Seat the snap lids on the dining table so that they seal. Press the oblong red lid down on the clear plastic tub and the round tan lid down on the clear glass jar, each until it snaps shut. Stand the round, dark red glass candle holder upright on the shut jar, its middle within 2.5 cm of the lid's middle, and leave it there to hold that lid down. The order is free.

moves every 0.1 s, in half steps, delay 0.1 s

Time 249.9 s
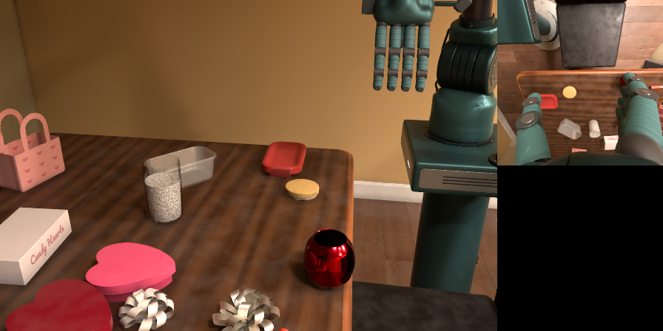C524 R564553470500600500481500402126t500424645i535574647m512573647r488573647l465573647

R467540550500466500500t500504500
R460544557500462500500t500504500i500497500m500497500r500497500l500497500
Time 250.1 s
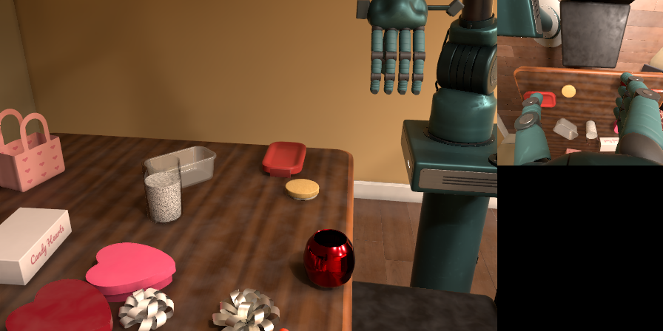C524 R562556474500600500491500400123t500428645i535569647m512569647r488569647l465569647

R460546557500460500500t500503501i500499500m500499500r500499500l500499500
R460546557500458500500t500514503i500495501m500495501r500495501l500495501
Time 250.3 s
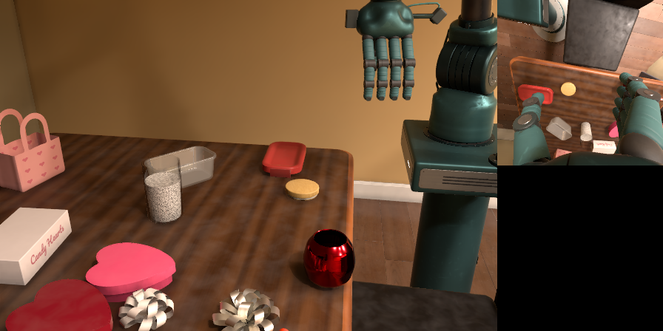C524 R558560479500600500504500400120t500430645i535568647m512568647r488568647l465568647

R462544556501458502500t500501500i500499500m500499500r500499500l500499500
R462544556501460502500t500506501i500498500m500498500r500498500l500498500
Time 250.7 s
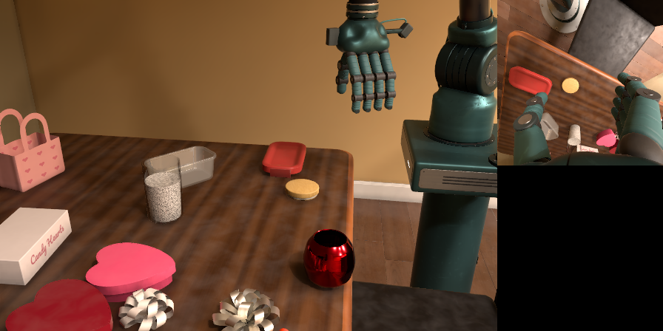C524 R550569490500600500532500405111t500435647i535565647m512565647r488565647l465565647

R459544556500458500500t500494497i500503499m500503499r500503499l500503499
R460544557500458500500t500491497
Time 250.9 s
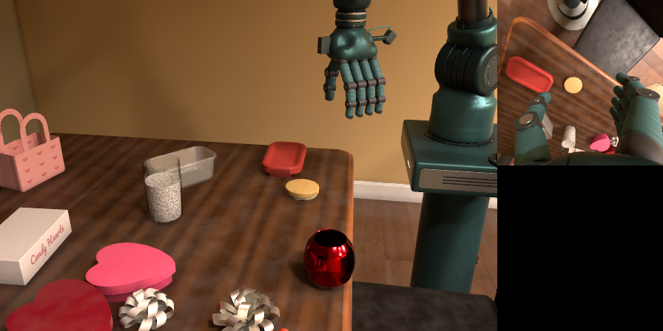C524 R546574496501600500545500410107t500438647i535564648m512564648r488564648l465564648

R462544556501460502500
R460546557501460502500
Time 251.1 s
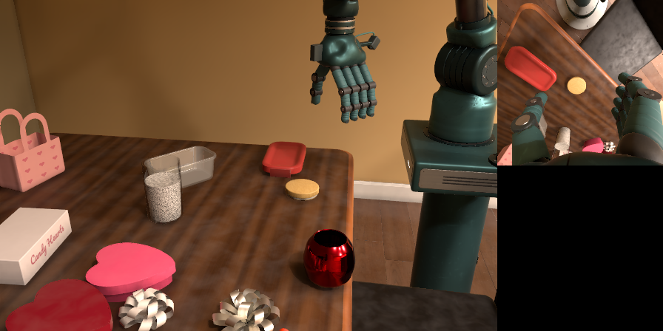C524 R542578502501600500557499418115t500433645i535566647m512566647r488566647l465566647

R460546557501460502500
R460546557500458500500
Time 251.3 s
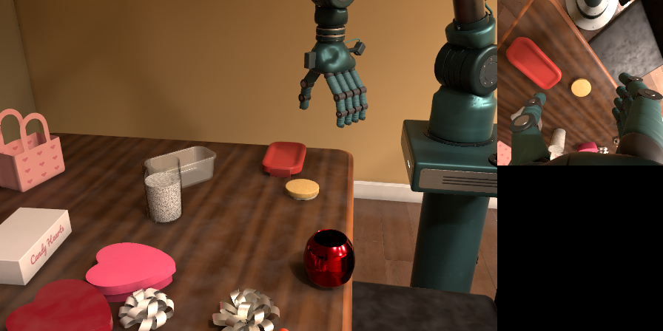C524 R539583507500600500568500426117t500432645i535567647m512567647r488567647l465567647

R462546556500458500500
R459544556501460502500
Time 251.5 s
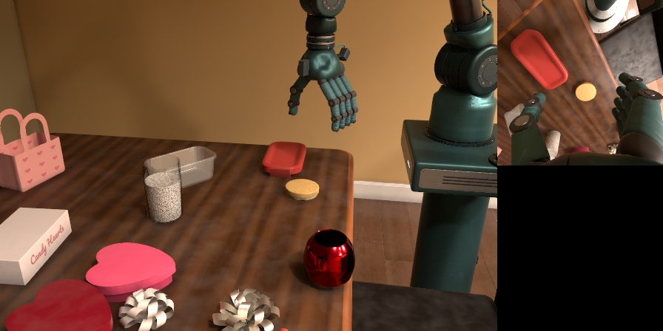C524 R535587513501600500578499437117t500431645i535567647m512567647r488567647l465567647

R460546557501460502500
R460546557501458502500
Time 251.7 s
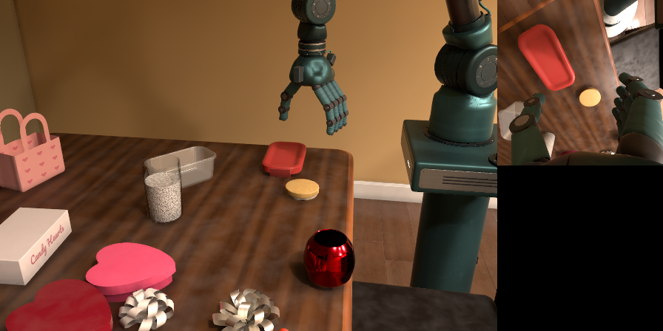C524 R531592518500600500585500448117t500431645i535567647m512567647r488567647l465567647

R460546557500458500500
R460544557500460500500
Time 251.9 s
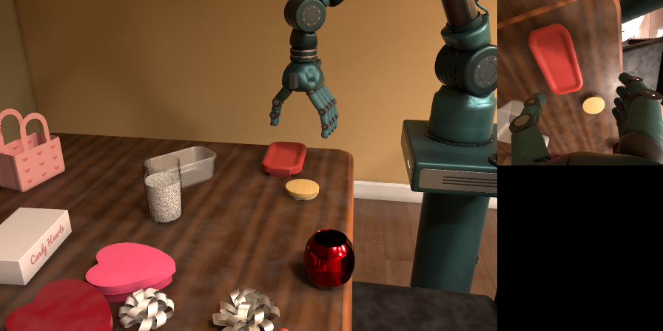C524 R527596524500600500592500461117t500431645i535567647m512567647r488567647l465567647

R461542554498468501500
R464540549500478503500
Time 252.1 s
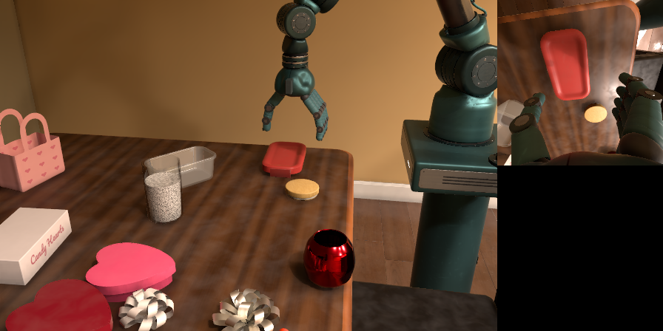C524 R523601530501600500596499474117t500431645i535567647m512567647r488567647l465567647

R476528535501490502500
R489514518
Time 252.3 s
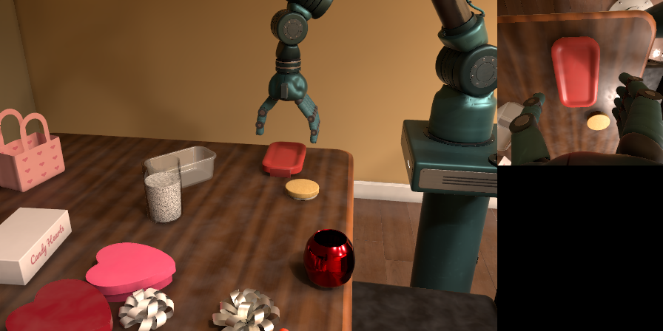C524 R520605534500600499598500480117t500431645i535567647m512567647r488567647l465567647

hold
R499500498
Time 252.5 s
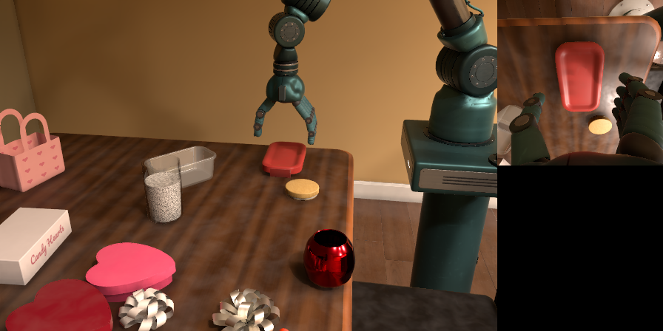C524 R519606536500600500598500480117t500431645i535567647m512567647r488567647l465567647

hold
hold
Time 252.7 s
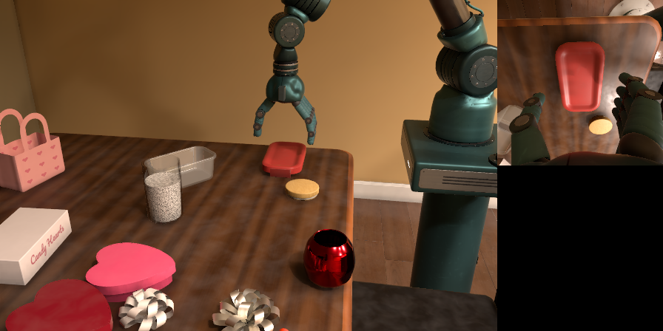C524 R519606535500600500598500480117t500431645i535567647m512567647r488567647l465567647

R500504500t500501500i500499500m500499500r500499500l500499500
R503522500t500504500i500496500m500496500r500496500l500496500
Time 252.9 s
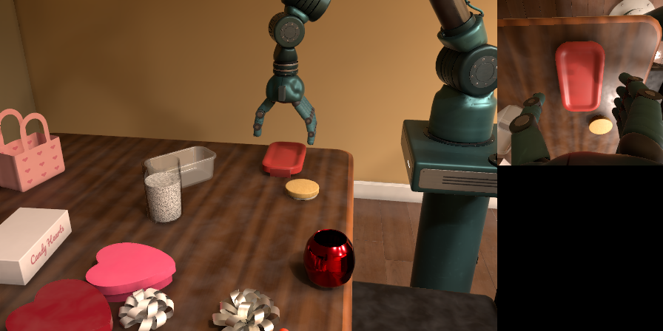C524 R519606535500600500598500480117t500431645i535567647m512567647r488567647l465567647

R504544499t500505501i500498501m500498501r500498501l500498501
R504556499t500516503i500494502m500494502r500494502l500494502
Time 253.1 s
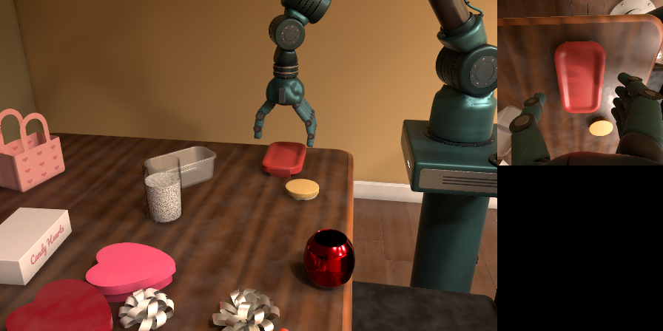C524 R519608535500600500598500480113t500433645i535565647m512564647r488564647l465564647

R502558499t500501500i500498500m500498500r500498500l500498500
R500548500t500504501i500498500m500498500r500498500l500498500
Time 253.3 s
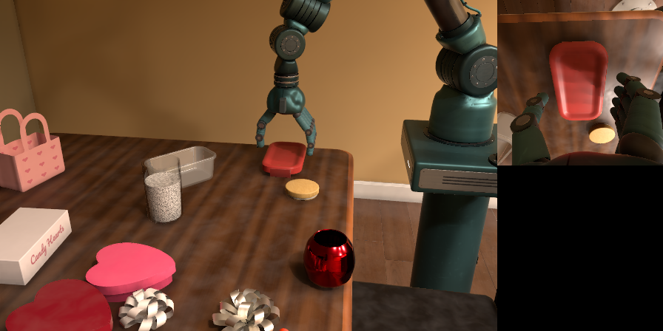C524 R519614535500600500598500480105t500439646i535563648m512563648r488563648l465563648

R500538500t500515502i500494501m500494501r500494501l500494501
R500520500t500497498i500500499m500500499r500500499l500500499
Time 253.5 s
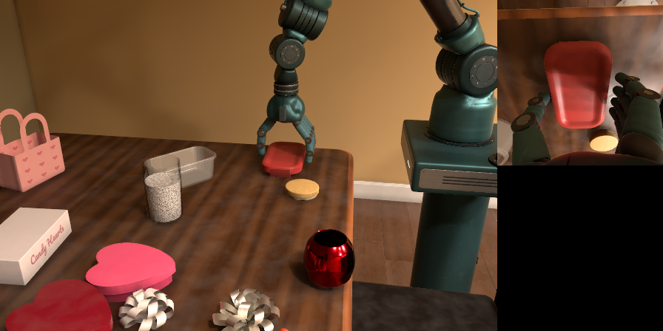C524 R519619535500600500598500480104t500439646i535562647m512562647r488562647l465562647

R500508500t500506500i500498500m500498500r500498500l500498500
Rt500491497i500503499m500503499r500503499l500503499
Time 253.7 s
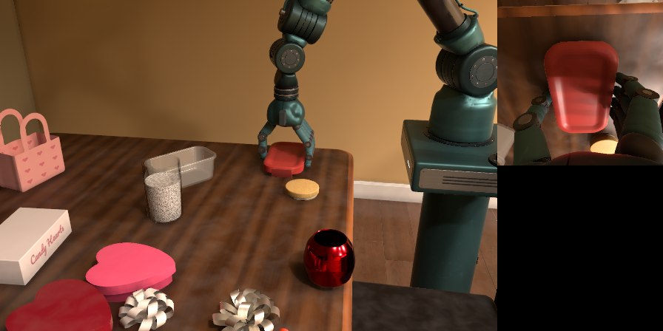C524 R519620535500600500598500480098t500443647i535559647m512559648r488559648l465559648

Rt500493498
hold
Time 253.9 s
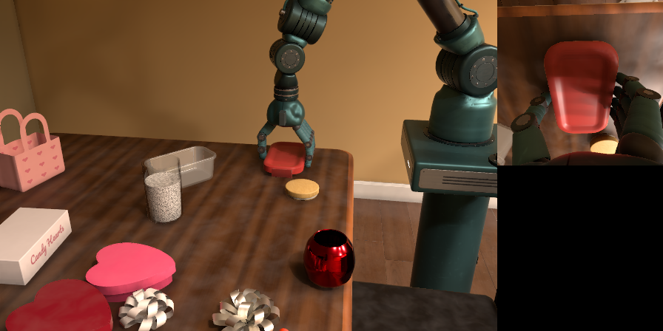C524 R519620535500600500598500480101t500441646i535560647m512560647r488560647l465560647

Rt500502499i500498499m500498499r500498499l500498499
Rt500506500i500494500m500494500r500494500l500494500
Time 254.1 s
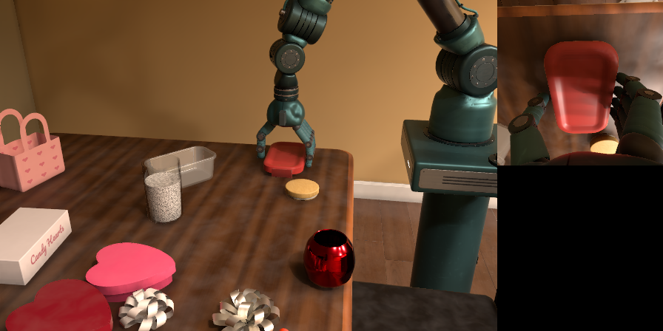C524 R519620535500600500598500480106t500437645i535561647m512561647r488561647l465561647

Rt500505500i500491500m500491500r500491500l500491500
Ri500495500m500495500r500495500l500495500
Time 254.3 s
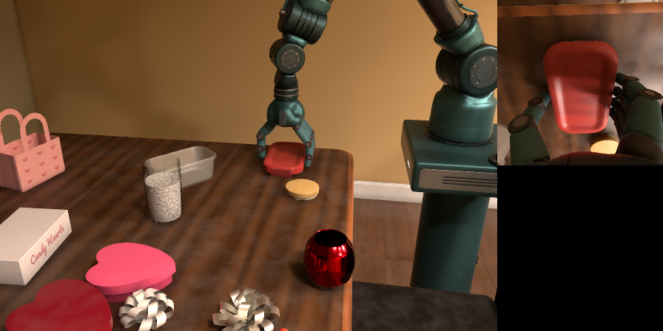C524 R519620535500600500598500480098t500441645i535557647m512557647r488558647l465558647

Rt500499500i500495500m500495500r500495500l500495500
Rt500504501i500498500m500498500r500498500l500498500
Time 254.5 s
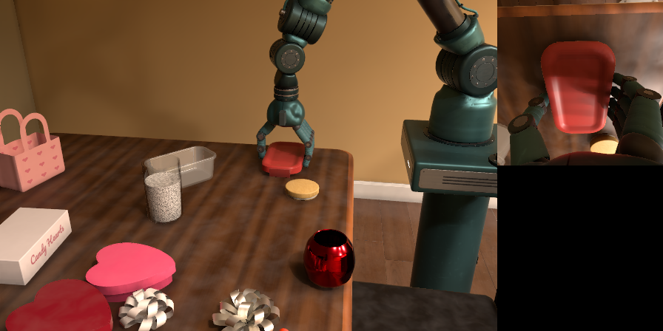C524 R519620535500600500598500480095t500441645i535554647m512554647r488554647l465554647

Rt500520502i500494501m500494501r500494501l500494501
Rt500535499i500489501m500489501r500489501l500489501
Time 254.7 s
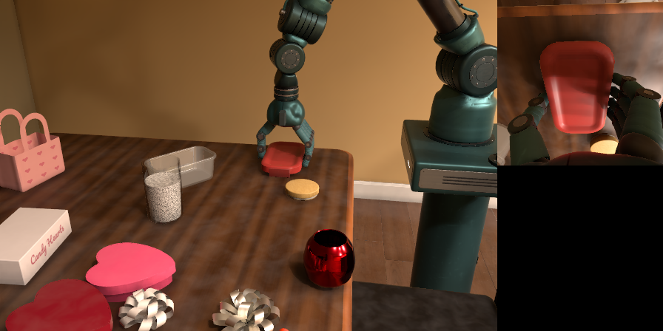C524 R519620535500600500598500480095t500440645i535553647m512553647r488553647l465553647

R498484497t500538497i500486501m500486501r500486501l500486501
R495456494t500539496i500483500m500483500r500483500l500483500
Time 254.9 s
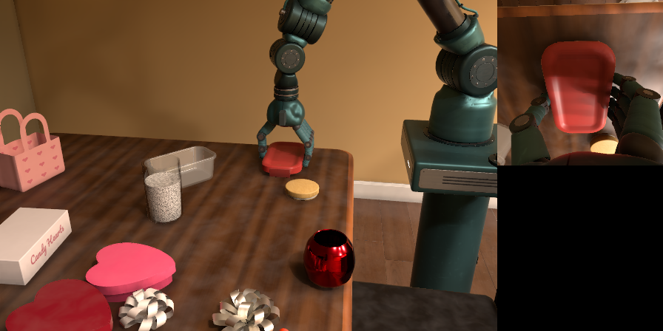C524 R519620535500600500598500480092t500443645i535554647m512554647r488554647l465554647

R484430482i500482500m500482500r500482500l500482500
R468416467t500537496
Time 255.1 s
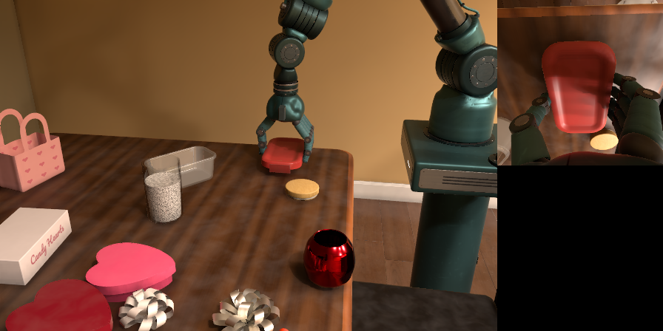C524 R519615534500600500598500480091t500444645i535553647m512554647r488554647l465554647

R457420452t500535496i500483500m500483500r500483500l500483500
R453426448t500533497i500484500m500484500r500484500l500484500
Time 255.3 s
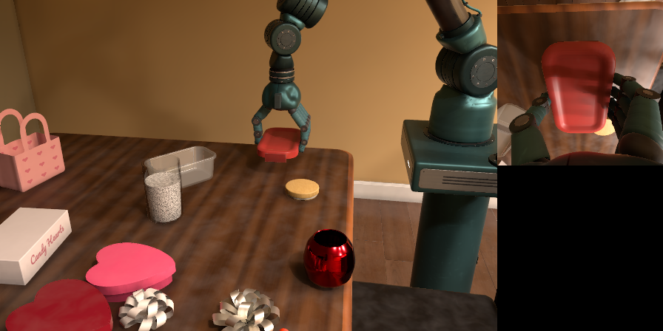C524 R515607531500600500598500480091t500444645i535553647m512553647r488553647l465553647

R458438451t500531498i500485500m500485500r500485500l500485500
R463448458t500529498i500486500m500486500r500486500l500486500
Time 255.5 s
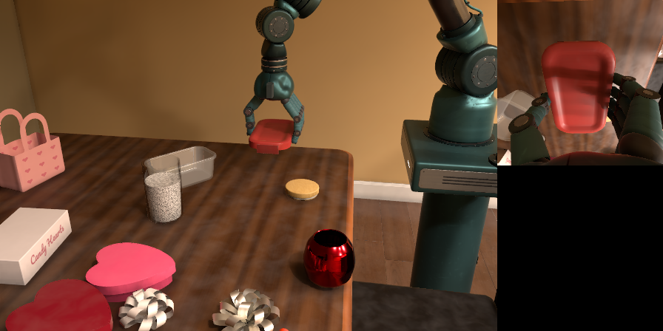C524 R511600526500600500598500480091t500443645i535553647m512553647r488553647l465553647

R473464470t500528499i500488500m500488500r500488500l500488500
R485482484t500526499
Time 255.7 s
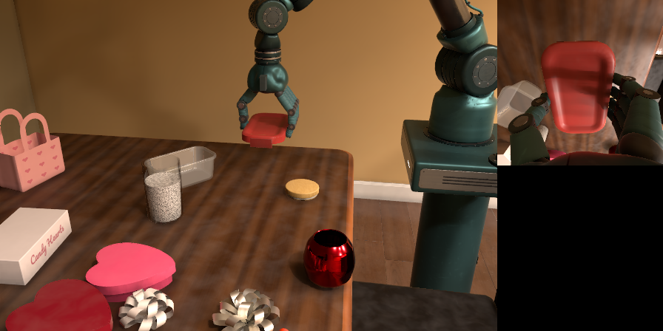C524 R507595522500600500598500480092t500443645i535553647m512553647r488553647l465553647

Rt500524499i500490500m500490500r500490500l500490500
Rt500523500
